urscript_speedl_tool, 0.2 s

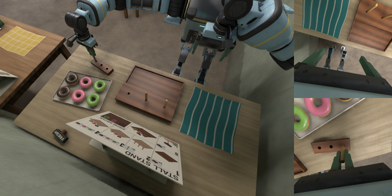R -331 618 587, 0 100 0, -87 0 49, 11. L 265 435 413, 0 100 0, -94 0 34, 110. Base. Camera 1509, 0 91 42, 100 0 0

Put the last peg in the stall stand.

speedl(in_tool([0.003, -0.004, -0.094, 0.00, 0.00, 0.00]), a=5) # right
rq_move(255) # right
speedl(in_tool([0.000, 0.000, 0.000, 0.00, 0.00, 0.00]), a=5) # left
rq_move(0) # left
set_base([0.000, 0.000, 0.00])
